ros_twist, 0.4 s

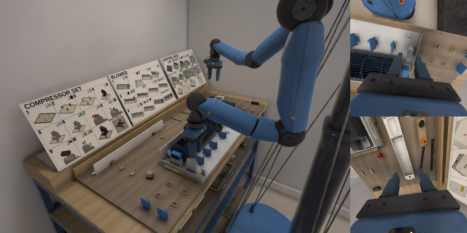R 603 -443 203, 0 0 -100, 100 -7 0, 51. L 344 272 127, 0 -1 -100, 1 100 -1, 34. Base. Camera -1 909 666, 50 -73 -46, -83 -56 -2

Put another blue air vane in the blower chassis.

right_twist: {linear: {x: 0.000, y: 0.000, z: 0.000}, angular: {x: 0.00, y: 0.00, z: 0.00}}
right_gripper: {position: 0.051}
left_twist: {linear: {x: -0.011, y: 0.168, z: -0.006}, angular: {x: 0.00, y: 0.00, z: 0.00}}
left_gripper: {position: 0.034}
cmd_vel: {linear: {x: 0.000, y: 0.000}, angular: {z: 0.000}}
